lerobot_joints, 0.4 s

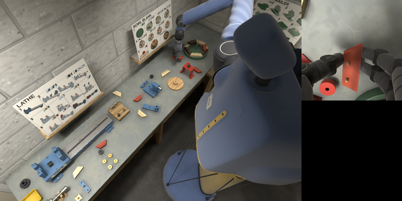R joints 75 110 -113 104 -53 -4 161, 245 -846 918, 0 0 -100, 18 -98 0, 26, tips 0 -24 176, 15 24 178, -15 24 178. Torso joints 906. Base. Camera 370 380 2106, 4 -53 -84, -100 -8 0
{"j1.pos": 75.5, "j2.pos": 110.3, "j3.pos": -113.0, "j4.pos": 104.2, "j5.pos": -52.9, "j6.pos": -4.0, "j7.pos": 161.1, "grip.pos": 17, "thumb_x.pos": 0.0, "thumb_y.pos": -24.1, "thumb_z.pos": 175.7, "index_x.pos": 15.2, "index_y.pos": 24.3, "index_z.pos": 177.8, "middle_x.pos": -15.2, "middle_y.pos": 24.0, "middle_z.pos": 177.6, "t1.pos": 905.9, "forward.pos": 0.0, "left.pos": 0.0, "turn_left.pos": 0.0}

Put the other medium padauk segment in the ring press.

{"j1.pos": 74.2, "j2.pos": 112.8, "j3.pos": -110.8, "j4.pos": 101.5, "j5.pos": -53.8, "j6.pos": -1.0, "j7.pos": 141.3, "grip.pos": 7, "thumb_x.pos": 0.0, "thumb_y.pos": -0.5, "thumb_z.pos": 166.1, "index_x.pos": 15.2, "index_y.pos": 3.9, "index_z.pos": 170.2, "middle_x.pos": -15.2, "middle_y.pos": 5.0, "middle_z.pos": 170.6, "t1.pos": 907.9, "forward.pos": -0.1, "left.pos": 0.0, "turn_left.pos": 0.0}
